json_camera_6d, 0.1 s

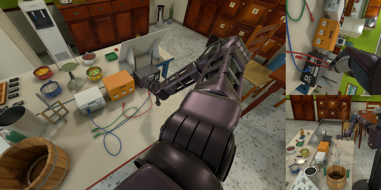R 33 -75 722, 25 -28 93, -95 -23 19, 0, tips 13 33 106, 14 45 106, 6 38 53, -9 35 47, -19 35 43. Base. Head -52 51. Camera 687, 0 -63 -78
{"arm": {"position": [0.033, -0.075, 0.722], "rotation": [-0.157, 0.933, 0.325, -0.954, -0.228, 0.194], "gripper": 0.000, "thumb": [0.013, 0.033, 0.106], "index": [0.014, 0.045, 0.106], "middle": [0.006, 0.038, 0.053], "ring": [-0.009, 0.035, 0.047], "little": [-0.019, 0.035, 0.043]}, "base": [0.000, 0.000, 0.000], "head": [-0.912, 0.887]}

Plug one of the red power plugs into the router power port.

{"arm": {"position": [0.033, -0.075, 0.722], "rotation": [-0.157, 0.933, 0.325, -0.954, -0.228, 0.194], "gripper": 0.000, "thumb": [0.014, 0.046, 0.101], "index": [0.015, 0.033, 0.102], "middle": [0.006, 0.038, 0.053], "ring": [-0.009, 0.036, 0.047], "little": [-0.018, 0.035, 0.044]}, "base": [0.000, 0.000, 0.001], "head": [-0.911, 0.887]}
